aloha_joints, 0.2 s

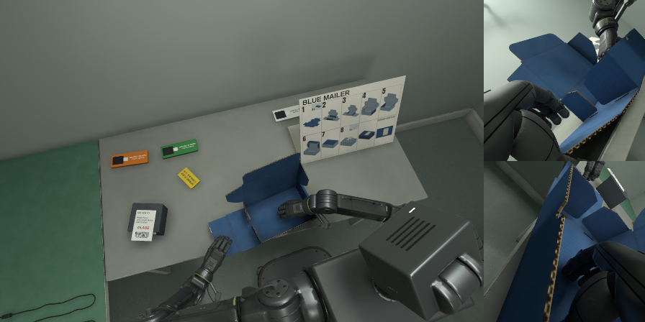R joints 12 26 -58 114 30 -59 -18, 323 23 814, 10 -1 -99, 23 97 1, 66, tips 12 0 104, 17 78 105, 4 78 105, -10 78 102, -23 78 91. L joints 35 79 -113 96 48 61 -6, 287 301 839, 48 -50 -72, -44 58 -69, 51, tips 13 -7 105, 17 -70 105, 3 -71 105, -10 -71 102, -23 -73 92. Torso joints 797. Base. Camera 128 258 1947, 39 -10 -92, -32 -95 -3
[0.618, 1.381, -1.967, 1.681, 0.832, 1.059, -0.097, 0.63, 0.013, -0.007, 0.105, 0.017, -0.070, 0.105, 0.003, -0.071, 0.105, -0.010, -0.071, 0.102, -0.023, -0.073, 0.092, 0.216, 0.460, -1.011, 1.986, 0.519, -1.032, -0.312, 0.82, 0.012, 0.000, 0.104, 0.017, 0.078, 0.105, 0.004, 0.078, 0.105, -0.010, 0.078, 0.102, -0.023, 0.078, 0.091, 0.797, 0.000, 0.000, 0.000]

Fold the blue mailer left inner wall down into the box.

[0.722, 1.392, -1.931, 1.665, 0.696, 0.981, 0.084, 0.62, 0.013, -0.008, 0.105, 0.017, -0.070, 0.105, 0.003, -0.072, 0.105, -0.010, -0.072, 0.102, -0.023, -0.072, 0.092, 0.213, 0.461, -1.013, 1.970, 0.519, -1.016, -0.319, 0.78, 0.013, 0.002, 0.104, 0.018, 0.077, 0.105, 0.004, 0.078, 0.105, -0.010, 0.078, 0.102, -0.023, 0.079, 0.090, 0.796, 0.000, 0.000, 0.000]
